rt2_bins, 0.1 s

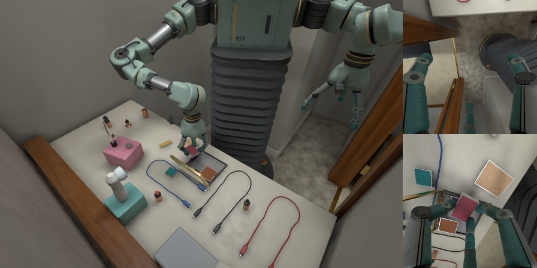R 425 -164 65, 0 -1 -100, -79 61 0, 35, tips 0 -38 147, 17 10 147, -17 10 147. L 360 275 260, 0 0 -100, 0 -100 0, 142, tips 0 82 147, 71 -41 147, -71 -41 147. Base. Camera 950 4 652, -71 -18 -68, -22 97 -3

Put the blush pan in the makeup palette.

0 132 133 124 128 130 133 218 128 128 128 128 128 128 128 128 128 128 128 128 128 128 128 0 128 128 128 128 128 128 128 128 128 128 128 128
